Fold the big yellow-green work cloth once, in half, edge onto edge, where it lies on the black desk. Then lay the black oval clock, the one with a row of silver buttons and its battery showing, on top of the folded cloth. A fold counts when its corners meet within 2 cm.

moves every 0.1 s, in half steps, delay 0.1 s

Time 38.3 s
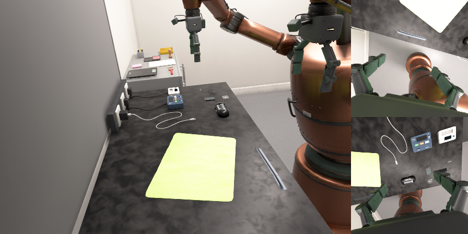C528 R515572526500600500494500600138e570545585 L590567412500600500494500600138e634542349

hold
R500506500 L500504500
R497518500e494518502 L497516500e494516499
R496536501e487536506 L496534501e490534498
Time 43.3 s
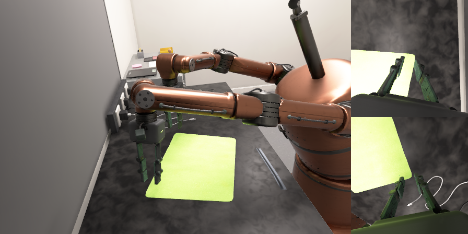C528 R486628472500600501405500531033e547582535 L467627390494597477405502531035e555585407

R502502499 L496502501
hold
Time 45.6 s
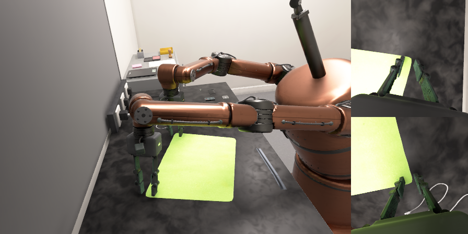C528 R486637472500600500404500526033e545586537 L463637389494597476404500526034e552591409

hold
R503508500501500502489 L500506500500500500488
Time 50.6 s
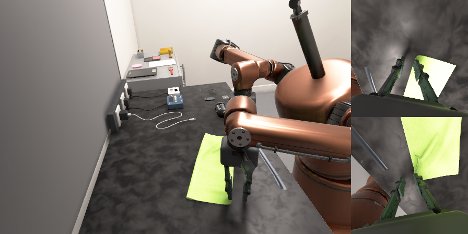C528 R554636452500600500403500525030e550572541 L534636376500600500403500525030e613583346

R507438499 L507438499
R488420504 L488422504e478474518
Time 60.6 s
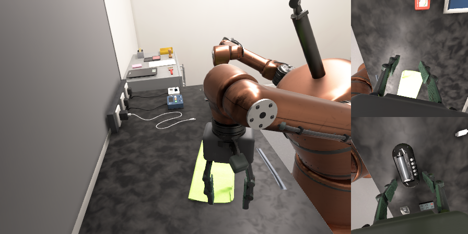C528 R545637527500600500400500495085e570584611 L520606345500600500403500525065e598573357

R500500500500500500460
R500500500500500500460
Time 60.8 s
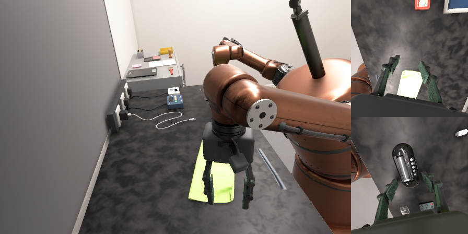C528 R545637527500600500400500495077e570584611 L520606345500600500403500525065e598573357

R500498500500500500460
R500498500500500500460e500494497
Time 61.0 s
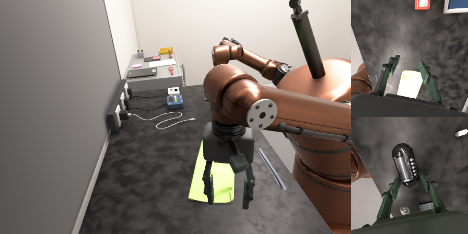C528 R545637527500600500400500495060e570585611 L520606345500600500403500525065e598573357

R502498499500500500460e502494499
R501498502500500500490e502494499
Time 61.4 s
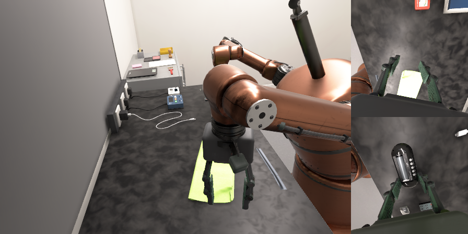C528 R545637527500600500400500495055e570584611 L520606345500600500403500525065e598574357

hold
R500488500
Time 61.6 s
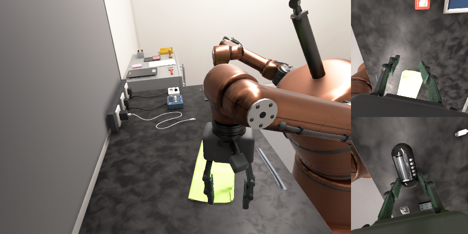C528 R545637527500600501400500495055e570584611 L520606345500600500403500525065e598573357

R500474500
R502456499
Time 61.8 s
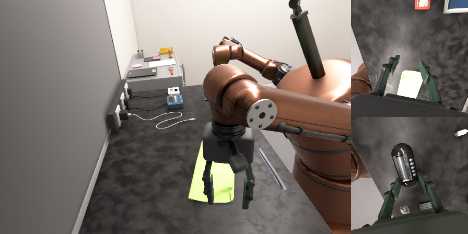C528 R545636527500600501400500495055e570583611 L519606345501600500403500525065e598573357

R502448499
R502458499
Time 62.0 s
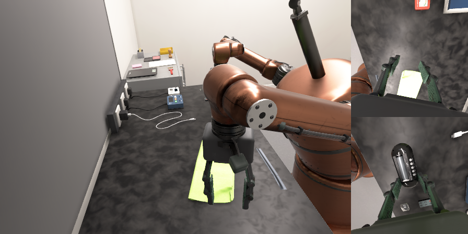C528 R545632527500600501400500495055e570582611 L520606345500600500403500525065e598573357

R501476502
hold
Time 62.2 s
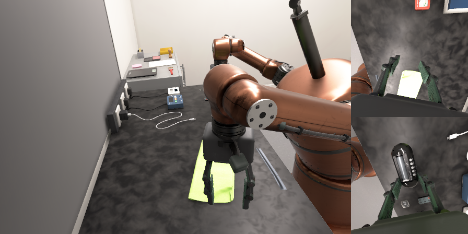C528 R545629527500600501400500495055e570581610 L520606345500600500403500525065e598573357

hold
hold
R496482483499504498500
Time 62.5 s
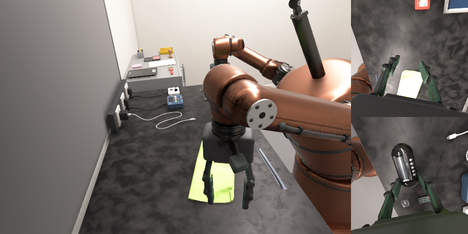C528 R545628527500600501400500495055e570581610 L520606345500600500403500525065e598573357

R493468462499506498500
R487466433500508500500
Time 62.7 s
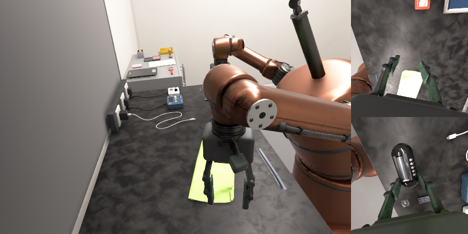C528 R545628526500600501400500496055e570580609 L520606346500600500403500525065e598573357

R482478411500510500500e451476424
R479490391498510501500e445476406
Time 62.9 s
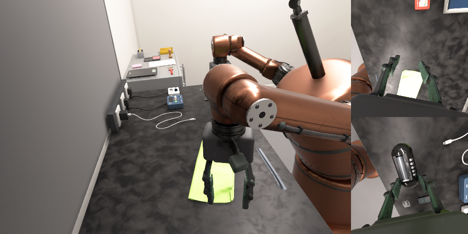C528 R544624521500600501400501498055e567579605 L520606345500600500403500525065e598573357

R475496379498510501500
R475498374498510501500
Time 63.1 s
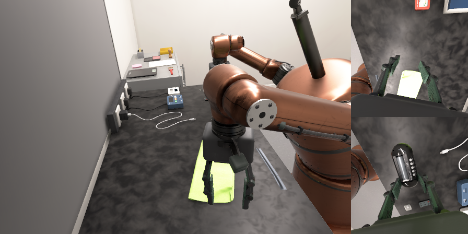C528 R542623512501600501400501501055e562576596 L520606345500600500403500525065e599573357

R474500372498510501500
R474500372498510501500e457490380
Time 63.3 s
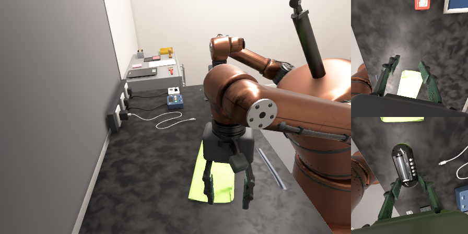C528 R540623501501600501400501504055e557575586 L520606345500600500403500525065e599573357

R474498372497510503500e467488383
R474498372497510503500e477492380
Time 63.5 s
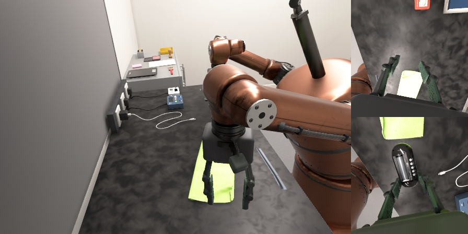C528 R538623490501600502400501507055e553575575 L520606345500600500403500525065e598573357

R474498372497510503500e483492377
R474498372498510501500
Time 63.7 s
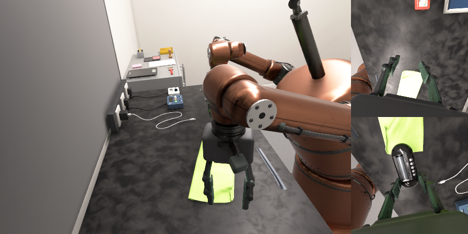C528 R535623479501600501401501511055e550574565 L519606345501600500403500525065e598574357

R472500373497510503500
R471500372497510503500
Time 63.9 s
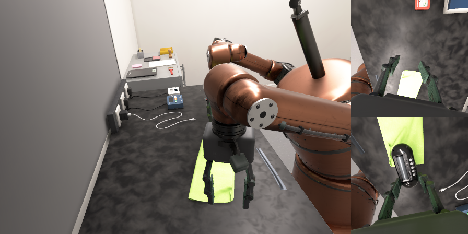C528 R533623468501600502401501514055e549573553 L520606345500600500403500525065e598574357

R474498372497510503500
R475502376498510504500e522504364
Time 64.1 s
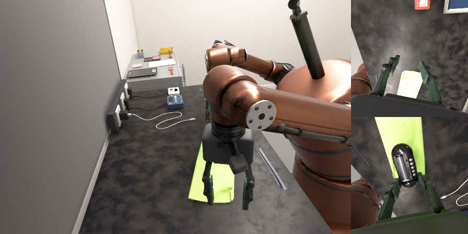C528 R531624456501600501401501517055e549574541 L519606345501600500403500525065e598574357

R474512382500510503500e529510374
R478530402498510504500e522522397
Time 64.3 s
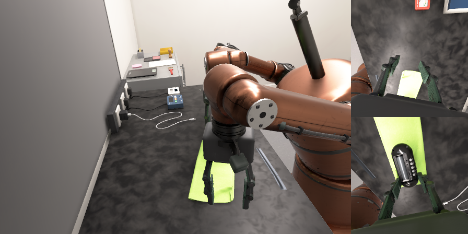C528 R529623445501600501402501520055e551574529 L520606345500600500403500525065e598574357

R484544426497508503500e515526423
R490552456
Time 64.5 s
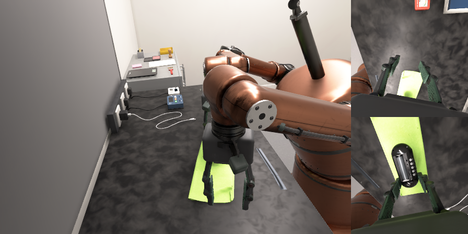C528 R527626435501600502403501523055e554576518 L519606345500600500403500525065e598574357

R494550477
R497540490
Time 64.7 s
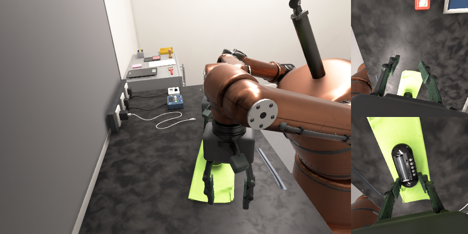C528 R526630430500600501403500525055e555578513 L520606345500600500403500525065e598573357

R500524497
R500512500
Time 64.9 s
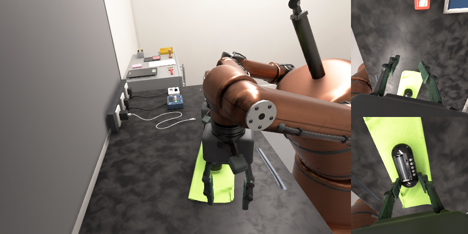C528 R525635429500600501403500525055e554581513 L519606345501600500403500525065e598574357

hold
hold
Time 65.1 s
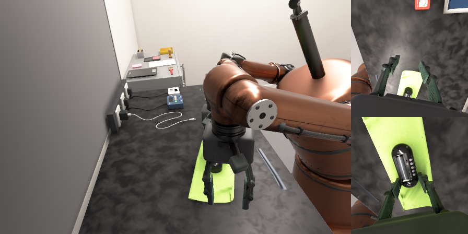C528 R525636429500600501403500525055e553581513 L520606345500600500403500525065e598573357

hold
R501500502500500500519
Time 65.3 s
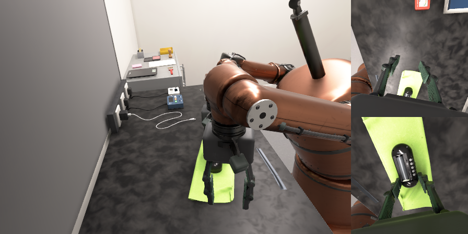C528 R525636429500600500403500525055e553581513 L520606345500600500403500525065e598573357

hold
hold
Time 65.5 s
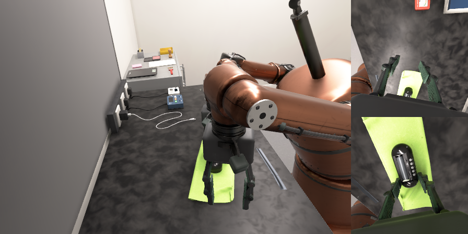C528 R525636429500600500403500524057e553582513 L520606345500600500403500525065e598574357

hold
hold
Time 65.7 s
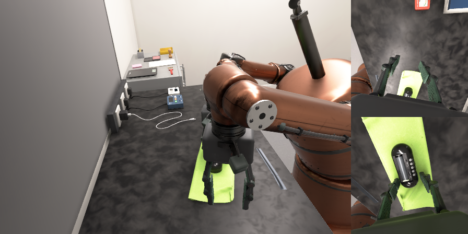C528 R525636429500600500403500524072e553582513 L520606345501600500403500525065e598574357

hold
R501496502
R501478502
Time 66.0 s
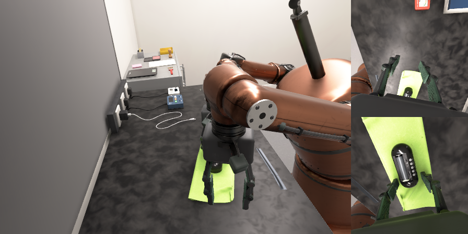C528 R525636429500600500403500525074e553582513 L520606345500600500403500525065e598574357

R501454502
R501424507
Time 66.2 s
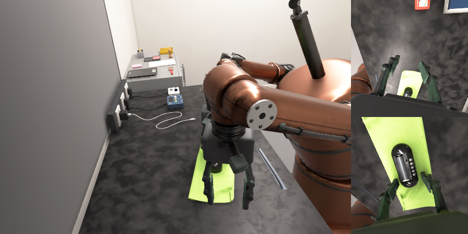C528 R525636429500600500403500525074e553581513 L519606345501600500403500525065e598574357

R501406520
R497406551e508450532
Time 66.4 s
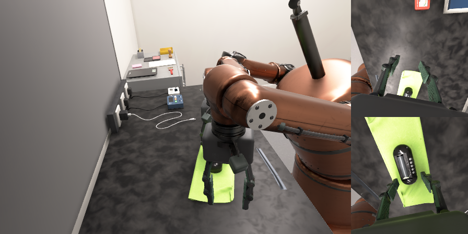C528 R525630429500600500403500524074e555579512 L520606345501600500403500525065e598574357

R495420583e495450571
R496442603
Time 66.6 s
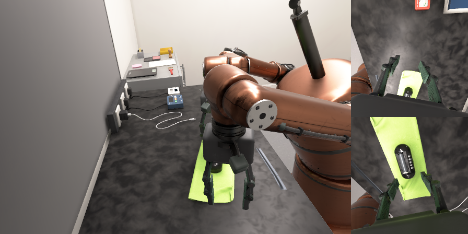C528 R525621432500600500403500525074e556575514 L520606345500600500403500525065e598574357

R497456605
R498470587502500499500
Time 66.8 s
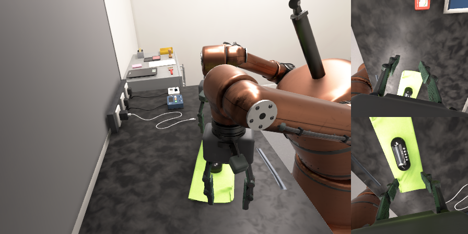C528 R524615441500600500403500525074e555571523 L520606345501600501403500525065e598573357

R499480565
R500490538
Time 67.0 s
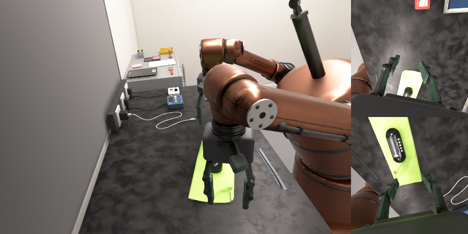C528 R524612449500600500403500525074e553570531 L520606345500600500403500525065e598573357

hold
hold
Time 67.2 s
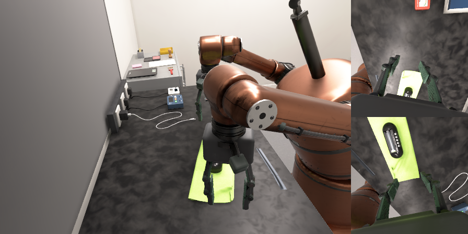C528 R524611453500600500403500524074e552569535 L520606345501600500403500525065e598573357

hold
hold
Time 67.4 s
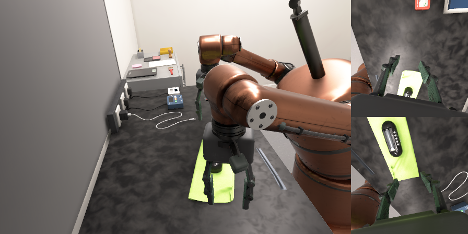C528 R524611454500600500403500525074e552569535 L520606345500600500403500525065e598573357

R501498502
hold
